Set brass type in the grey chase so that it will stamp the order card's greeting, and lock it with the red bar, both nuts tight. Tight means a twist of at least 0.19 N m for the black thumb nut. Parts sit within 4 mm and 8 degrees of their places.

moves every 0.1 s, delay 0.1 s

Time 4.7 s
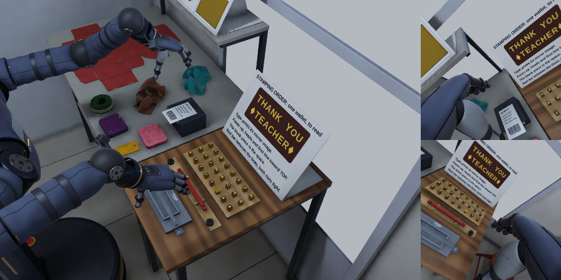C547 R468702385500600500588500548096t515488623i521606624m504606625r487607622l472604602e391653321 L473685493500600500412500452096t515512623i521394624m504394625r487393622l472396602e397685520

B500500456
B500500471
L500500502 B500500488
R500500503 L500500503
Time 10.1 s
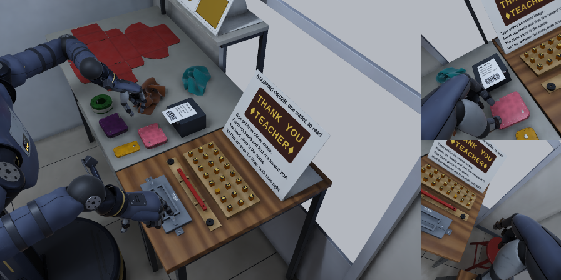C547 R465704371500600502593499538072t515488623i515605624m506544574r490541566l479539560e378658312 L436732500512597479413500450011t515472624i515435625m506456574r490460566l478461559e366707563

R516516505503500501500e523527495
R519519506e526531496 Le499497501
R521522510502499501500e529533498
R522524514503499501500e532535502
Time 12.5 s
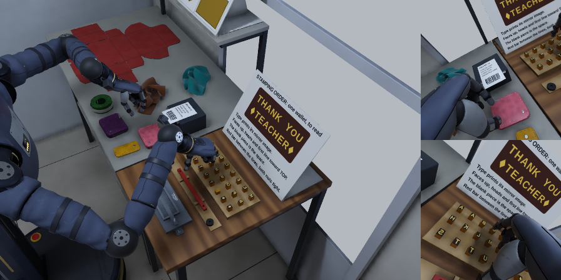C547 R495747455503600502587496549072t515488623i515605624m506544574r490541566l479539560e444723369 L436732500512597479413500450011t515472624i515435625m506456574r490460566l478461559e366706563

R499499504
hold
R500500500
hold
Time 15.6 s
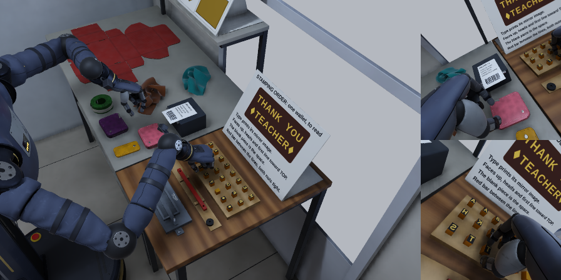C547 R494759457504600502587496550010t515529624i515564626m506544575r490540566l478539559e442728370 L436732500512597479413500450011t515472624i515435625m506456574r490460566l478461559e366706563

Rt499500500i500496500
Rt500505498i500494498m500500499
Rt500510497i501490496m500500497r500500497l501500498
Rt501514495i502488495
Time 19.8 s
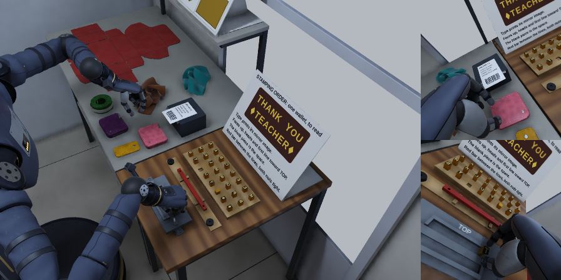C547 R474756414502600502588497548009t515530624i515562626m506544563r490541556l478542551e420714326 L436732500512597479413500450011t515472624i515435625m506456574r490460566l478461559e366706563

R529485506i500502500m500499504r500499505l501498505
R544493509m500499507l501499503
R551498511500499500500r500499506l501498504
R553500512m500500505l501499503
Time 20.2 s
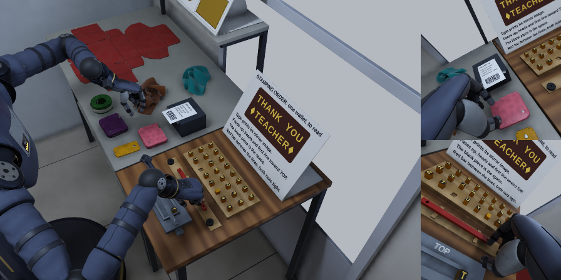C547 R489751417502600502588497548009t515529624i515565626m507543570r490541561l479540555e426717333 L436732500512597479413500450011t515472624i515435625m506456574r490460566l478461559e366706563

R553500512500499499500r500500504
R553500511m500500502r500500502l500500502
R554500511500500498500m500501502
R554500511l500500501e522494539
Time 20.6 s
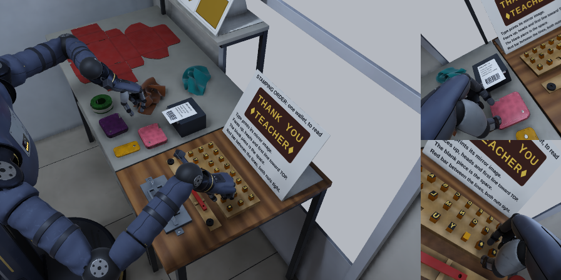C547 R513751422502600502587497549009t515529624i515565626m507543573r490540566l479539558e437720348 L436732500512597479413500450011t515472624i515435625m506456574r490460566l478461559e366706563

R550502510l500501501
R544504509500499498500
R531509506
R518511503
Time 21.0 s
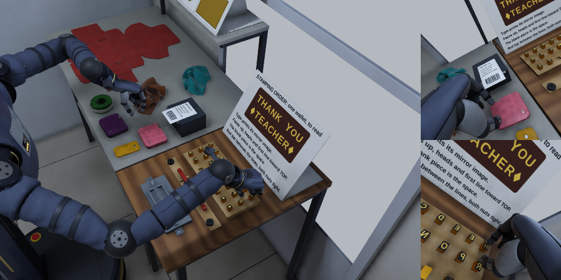C547 R533752426503600503586496550010t515529624i515565626m507544575r490540566l478539559e446717366 L436732500512597479413500450011t515472624i515435625m506456574r490460566l478461559e366706563

R508508501500501499500
hold
hold
hold
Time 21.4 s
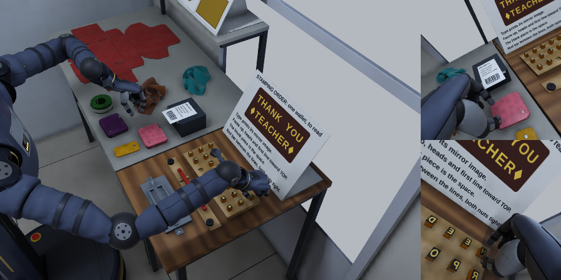C547 R536755426503600502587496550010t515529624i515565626m507544575r490540566l478539559e447717371 L436732500512597479413500450011t515472624i515435625m506456574r490460566l478461559e366706563

R500505500
R500510501
R499510501
R499508500
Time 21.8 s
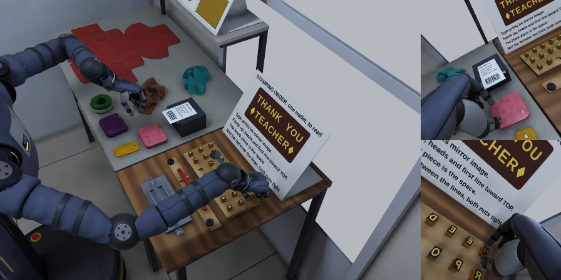C547 R536757427503600502587496550010t515529624i515565626m507544575r490540566l478539559e447718371 L436732500512597479413500450011t515472624i515435625m506456574r490460566l478461559e366706563

hold
R500501500
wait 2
Rt500504500i500495500
Rt500505500i500494500
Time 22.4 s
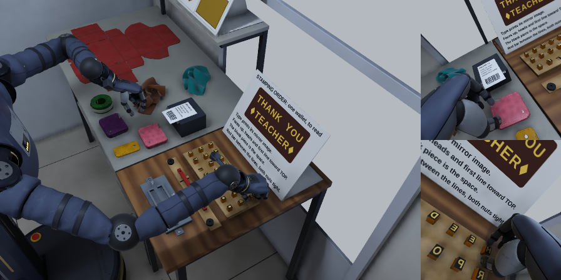C547 R536759427504600502587496550010t515529624i515565626m507544575r490540566l478539559e446719371 L436732500512597479413500450011t515472624i515435625m506456574r490460566l478461559e366706563

Rt500505500i500494500
Rt500505500i501493500
Rt501503499i501496499
Rt501507498i502492497m500500498r500500499l501500499
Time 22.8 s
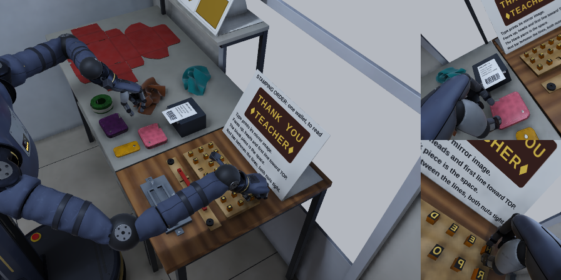C547 R536759427504600502587496550004t515533625i515560626m507544575r490540566l478539559e446719371 L436732500512597479413500450011t515472624i515435625m506456574r490460566l478461559e366706563

Rt501512496i502488495m500500497r500500497l501500497
Rt501513496i502488495
R500498500t501514496i502487496m500500497r500500497
R499490500m500500497r500500497l500500498
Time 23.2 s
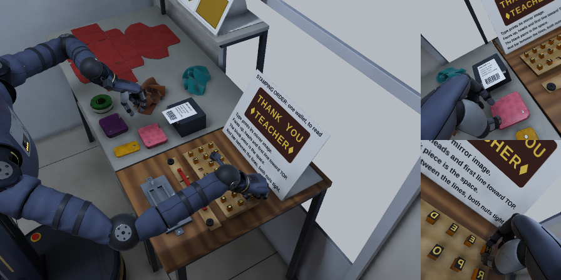C547 R536759427504600502587496550003t515533624i516558625m507544572r490540564l479539557e446719371 L436732500512597479413500450011t515472624i515435625m506456574r490460566l478461559e366706563

R497481500m500500497l500500498
R485477498t502513496m500500497r500500497l500500498
R471477495m500500497r500500497l501501498
R457485493
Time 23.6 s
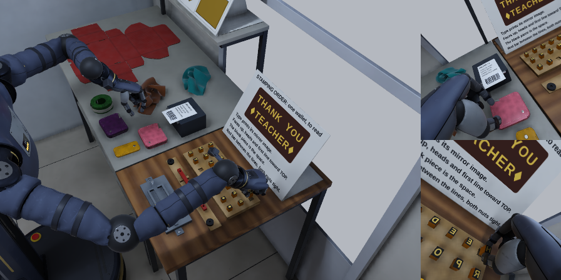C547 R533752427504600502587496549003t515534624i517558626m507544569r490540561l479540555e446717368 L436732500512597479413500450011t515472624i515435625m506456574r490460566l478461559e366706563

R449495492m500500497r500501497l500501498e482504458
R446500492
R445500493
R445500493i501487495m500501498r500501499l500501499
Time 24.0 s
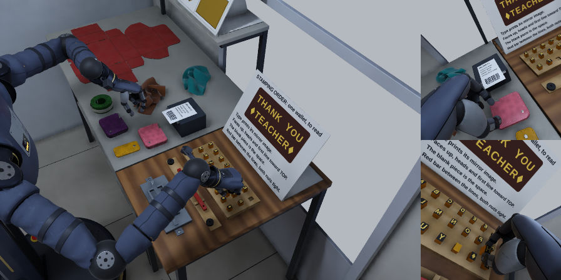C547 R513748423505600502587495549003t515534624i517558626m507544565r490541557l479541552e439719351 L436732500512597479413500450011t515472624i515435625m506456574r490460566l478461559e366706563

R445500492
R445501492
R447501492m500500499r499501499
R451504493
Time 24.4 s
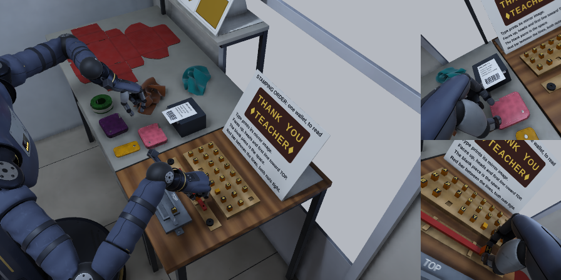C547 R492748421505600502587495549003t515534624i516558626m507545564r490542557l478542551e429718336 L436732500512597479413500450011t515472624i515435625m506456574r490460566l478461559e366706563

R459509493
R476515494
R492517496
R499511498
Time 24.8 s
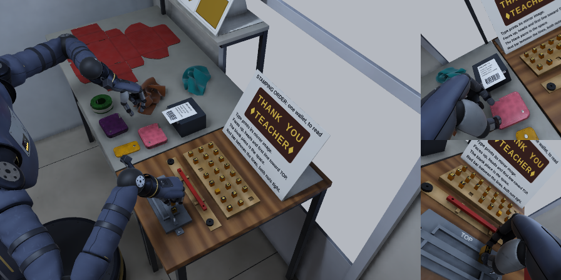C547 R472752417504600503587495549003t515534624i516558626m507545563r490542556l478542551e422715328 L436732500512597479413500450011t515472624i515435625m506456574r490460566l478461559e366706563

R500504499
R500500500
hold
hold
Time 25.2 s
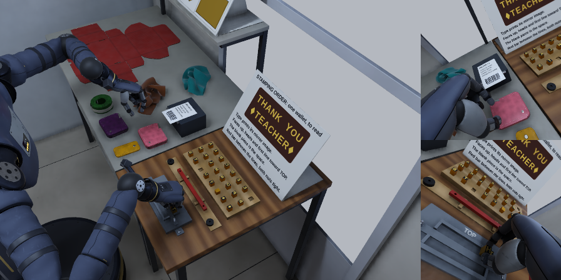C547 R472755417503600503587496550003t515534624i516558626m507545563r490542556l478542551e421716327 L436732500512597479413500450011t515472624i515435625m506456574r490460566l478461559e366706563

R500502500500501501500
R500504501500502502500
R500504501
R501503500
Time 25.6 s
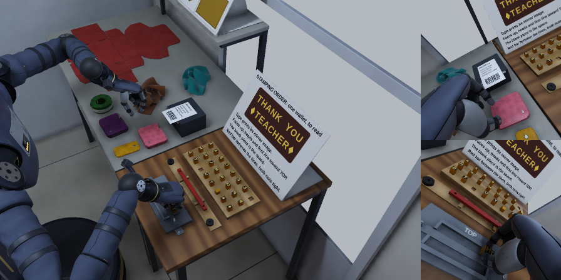C547 R471756417502600502588497548003t515534624i516558626m507545563r490542556l478542551e421716328 L436732500512597479413500450011t515472624i515435625m506456574r490460566l478461559e366706563

R501504500
R500504500
hold
hold
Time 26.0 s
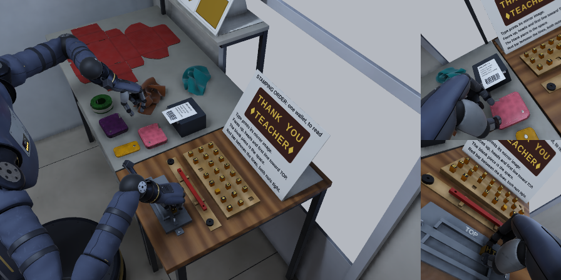C547 R472758417502600503588497548003t515534624i516558626m507545563r490542556l478542551e421717328 L436732500512597479413500450011t515472624i515435625m506456574r490460566l478461559e366706563

hold
R500501500t501506498i501494498
Rt499500500i500499500
R500500500t500499500i500501500
R500499500t500498500i500503500
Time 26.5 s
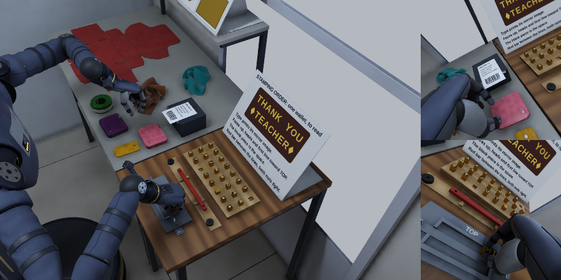C547 R472758417502600503588497548005t515532625i516559626m507545563r490542556l478542551e421717328 L436732500512597479413500450011t515472624i515435625m506456574r490460566l478461559e366706563

R500496500t500497500i499504500e502495499
R500493501t500496500i499505500m500500502r500499502l500499501
R502487504t500498500m500501504r501497503l500500503
R505482509m500500505r500499506l500499504
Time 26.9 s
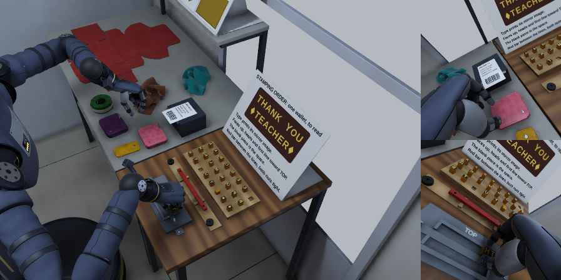C547 R472756417502600502588498548011t514529625i515564626m507545564r490542557l478541552e422716328 L436732500512597479413500450011t515472624i515435625m506456574r490460566l478461559e366706563

R513486521m500497506r500499504
R520492533m499498506r500500503l501497504
R524497540r500500502l501498503
R525499542500499499500m499501503r500500502l501499503
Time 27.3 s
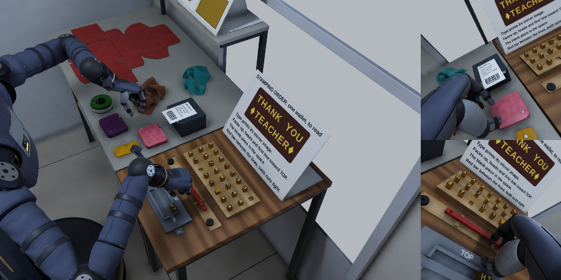C547 R479751428501600503588498548010t515529625i515565626m506543571r490540562l478539557e429720338 L436732500512597479413500450011t515472624i515435625m506456574r490460566l478461559e366706563

R525500543m500500502r500500502
R525500543m500500502r500500502l500500502
R525500542500500499500r500500502
R526500542500500498500
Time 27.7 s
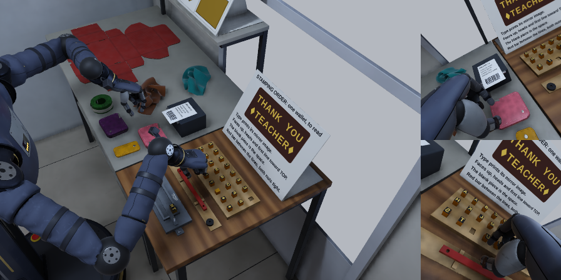C547 R490751447502600502587497549011t515529625i515565626m506543573r490540565l479539559e440725358 L436732500512597479413500450011t515472624i515435625m506456574r490460566l478461559e366706563

R526500542r500500501
R525500542
R524501540500499499500e509490543
R522504536
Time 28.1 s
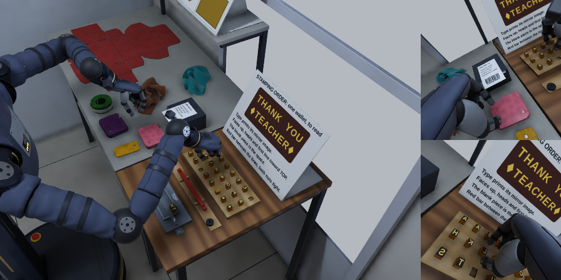C547 R500751463502600502587497549011t515529625i515565626m506543574r490540566l478539560e445725379 L436732500512597479413500450011t515472624i515435625m506456574r490460566l478461559e366706563

R517508526
R511513516
R505514507
R501513502
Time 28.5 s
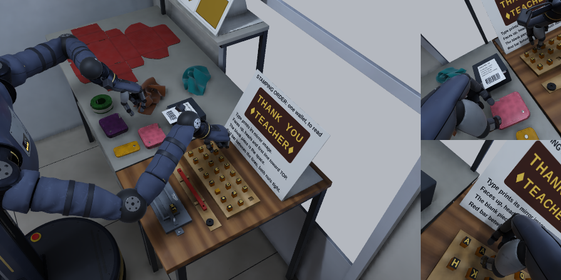C547 R508755476503600502587497550011t515529625i515565626m506543574r490540566l478539560e447722393 L436732500512597479413500450011t515472624i515435625m506456574r490460566l478461559e366706563

R500510500
R500508499
hold
hold
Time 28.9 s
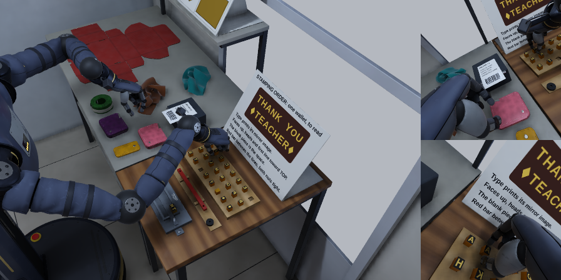C547 R508759476503600502587496550011t515529625i515565626m506543574r490540566l478539560e446724393 L436732500512597479413500450011t515472624i515435625m506456574r490460566l478461559e366706563

R500500500
hold
Rt501505500i501493500
Rt500506500
Ri501492500
Rt500501500i501492500
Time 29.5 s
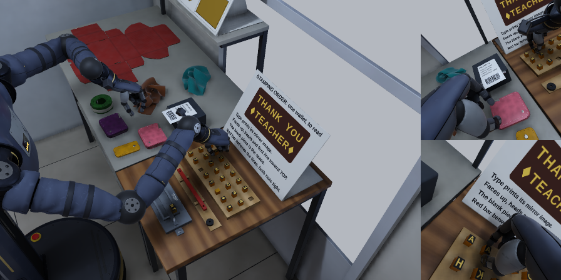C547 R508759476503600502587496550005t515532625i516561626m506543574r490540566l478539560e446724393 L436732500512597479413500450011t515472624i515435625m506456574r490460566l478461559e366706563

Rt501504498i501494498
Rt501509497i501490496m500500498r500501498l500501498
R500500500t502515495i502487494m500500497r500500497l501500497
Ri502488495m500500497l501501497
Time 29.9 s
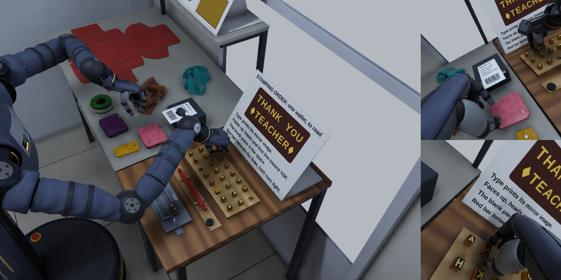C547 R508759476503600502587496550004t515532624i516558626m506543574r490540565l478539560e446724393 L436732500512597479413500450011t515472624i515435625m506456574r490460566l478461559e366706563

R500498500m500500497r500500497l501501497
R500491500m500500497r500500497
R499484498m500500497l500500498
R493478491i502487496m500500497r500500497l500500498
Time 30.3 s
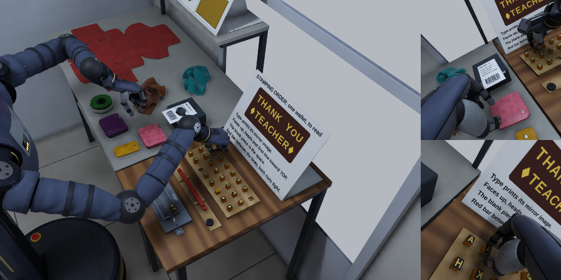C547 R508758476503600502587496550003t515533624i516558626m506544570r490540562l479540556e446724393 L436732500512597479413500450011t515472624i515435625m506456574r490460566l478461559e366706563

R487477481
R480484470m500500497r500501497l500501498
R474493463
R472499460m500500497l500501498e492505454
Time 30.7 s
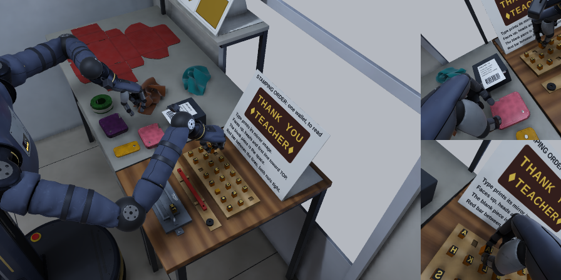C547 R503749468504600502587495550003t515533624i516558626m506544567r490540559l479540553e446723384 L436732500512597479413500450011t515472624i515435625m506456574r490460566l478461559e366706563

R472500459m500500497r499501498l500501498e490502453
R472500459
R471500459
R471501459t501513496m500501499r500502499
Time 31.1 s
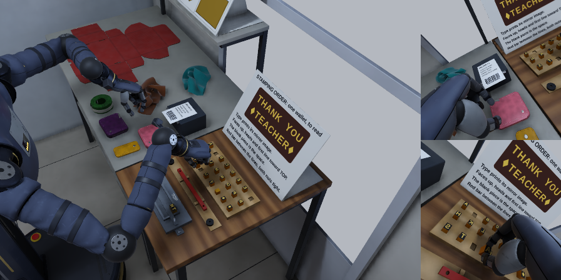C547 R490748451504600502587495550003t515533624i516558626m506544563r490542556l478542551e442725364 L436732500512597479413500450011t515472624i515435625m506456574r490460566l478461559e366706563

R472501459
R472500459
R472501460
R476506465
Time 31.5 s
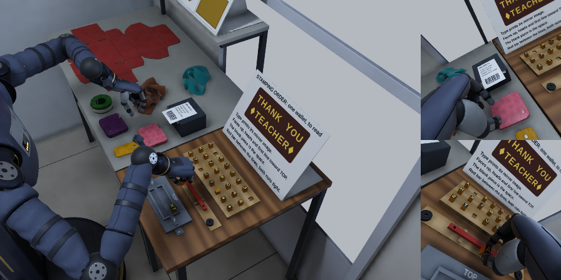C547 R478748433504600502587495550003t515533624i516558626m506545563r490543555l478542551e433723344 L436732500512597479413500450011t515472624i515435625m506456574r490460566l478461559e366706563

R482510471
R491514482
R498515492
R501510498
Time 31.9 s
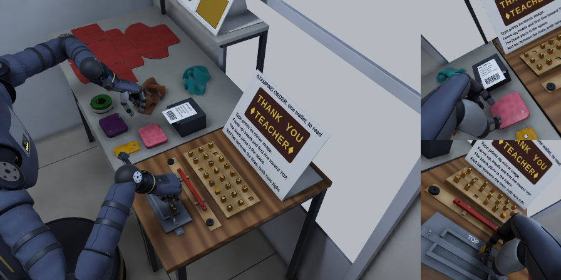C547 R470752420504600502587496550003t515533624i516558626m506545563r490543555l478542551e423718330 L436732500512597479413500450011t515472624i515435625m506456574r490460566l478461559e366706563

R501503500
hold
hold
R500502499500501500500
R501504499500502501500
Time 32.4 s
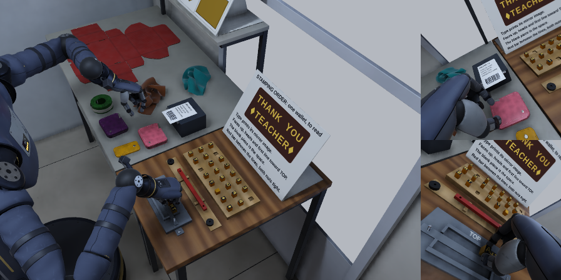C547 R470755420503600502587496550003t515533624i516558626m506545563r490543555l478542551e423718330 L436732500512597479413500450011t515472624i515435625m506456574r490460566l478461559e366706563

R501504499
R501503500
R501504500
R500504500
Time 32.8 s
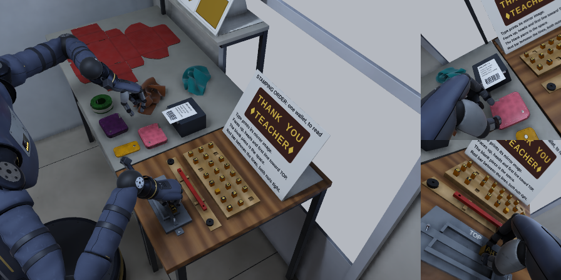C547 R470757419502600502587497548003t515533624i516558626m506545563r490543555l478542551e422719330 L436732500512597479413500450011t515472624i515435625m506456574r490460566l478461559e366706563

hold
hold
hold
R499501500t501507499i501493498
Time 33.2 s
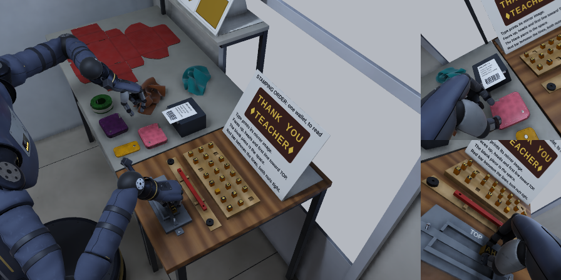C547 R470758419502600502587497548003t515533624i516558626m506545563r490543555l478542551e422719330 L436732500512597479413500450011t515472624i515435625m506456574r490460566l478461559e366706563

Rt501500500i500499500
R500500500t500498500i500501500
R500499500t500497500i500503500
R500496500t500497499i500504499
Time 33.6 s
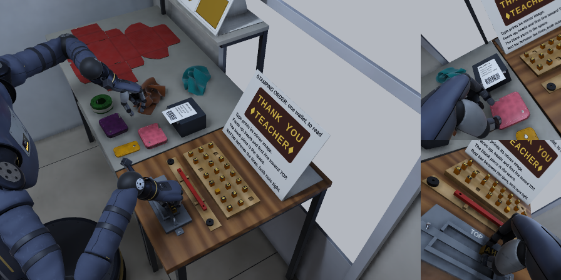C547 R470758419502600502587497548006t515531624i516559626m506545563r490543555l478542551e422719330 L436732500512597479413500450011t515472624i515435625m506456574r490460566l478461559e366706563

R500492501t500496500i499507499m500500502r500499502l500499501
R504486503t500498500i499505500m500497504r500496503l501497503e506495502
R510482507t500500501i499502500m500500506r500499505l500499504
R523486514t500501500m500498506r500499504l500499503
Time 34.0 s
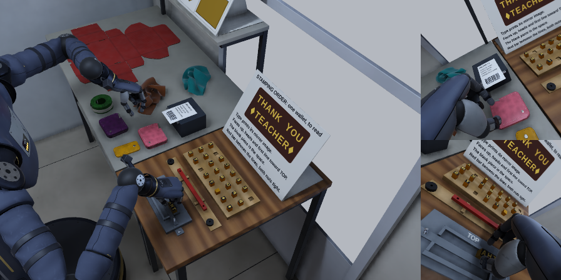C547 R472753420503600502587497548012t515528624i515566626m506543565r490541558l478540553e424718330 L436732500512597479413500450011t515472624i515435625m506456574r490460566l478461559e366706563

R535493522m500502505r500500507l500501504
R542498527m500500505l501499504
R544500528500499499500m500501504l501499504
R543500528m500500502r500500502
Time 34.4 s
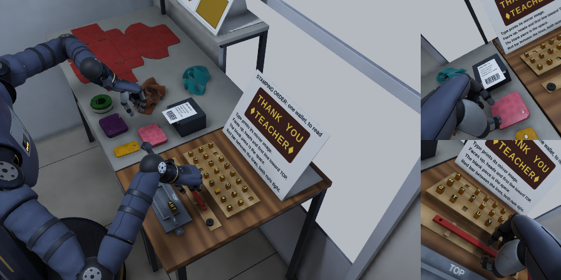C547 R487751430502600502587497549011t515529624i515565626m507544572r490540565l478540558e432722343 L436732500512597479413500450011t515472624i515435625m506456574r490460566l478461559e366706563

R543500527m500500502
R542501526
R538503524500500498500
R529508518
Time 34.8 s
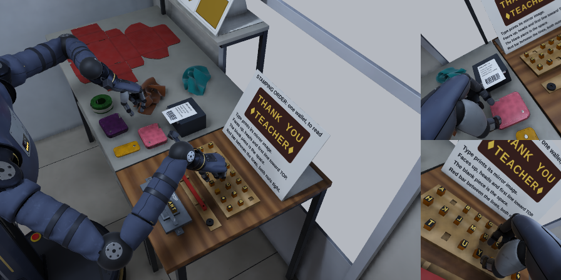C547 R506751442502600502587497549010t515529624i515565626m507543574r490540566l479539559e441723361 L436732500512597479413500450011t515472624i515435625m506456574r490460566l478461559e366706563

R519513511
R509514505
R502513501e499502500
R500511499
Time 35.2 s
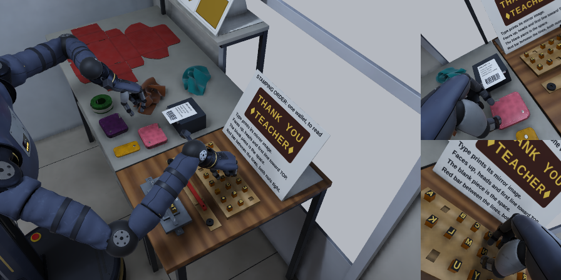C547 R513756446503600502587496550010t515529624i515565626m507543574r490540566l479539559e444724370 L436732500512597479413500450011t515472624i515435625m506456574r490460566l478461559e366706563

R500508499
hold
hold
hold
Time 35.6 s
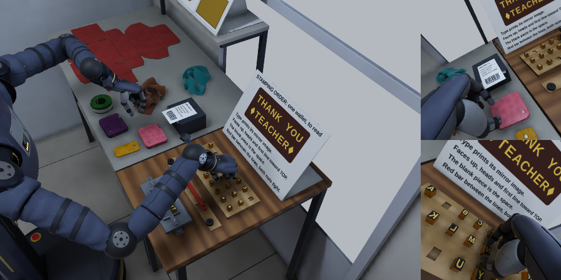C547 R513759446504600502587496549010t515529624i515565626m507543574r490540566l479539559e443725369 L436732500512597479413500450011t515472624i515435625m506456574r490460566l478461559e366706563

Rt500504500i501494500
hold
Rt500504500i501494500
R499500500t500504500i501494500
Rt500501499i500498499
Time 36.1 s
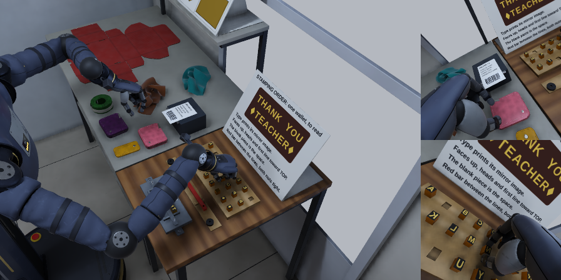C547 R513759446504600502587496549005t515532624i516560626m507543574r490540566l479539559e443725369 L436732500512597479413500450011t515472624i515435625m506456574r490460566l478461559e366706563

Rt501505498i501493497m500500499r500500499
R500500500t501510497i501490496m500500497r500500497l500500498
Rt501513496i502488496l501500497
R500495500m500500497r500500497
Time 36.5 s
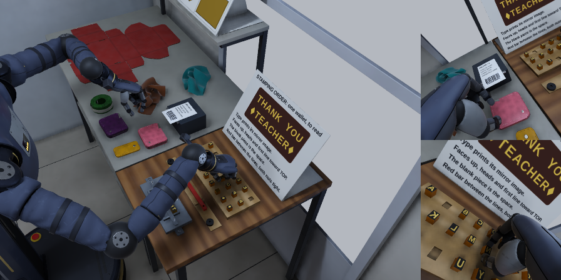C547 R513759446504600502587496549003t515532624i516558625m507544573r490540564l479539558e443725369 L436732500512597479413500450011t515472624i515435625m506456574r490460566l478461559e366706563

R500486500m500500497r500500497l501501497
R493479497t501511497m500500497r500500497
R481476491m500500497r500500497l500500498
R470480484m500500497r500500497l500500498
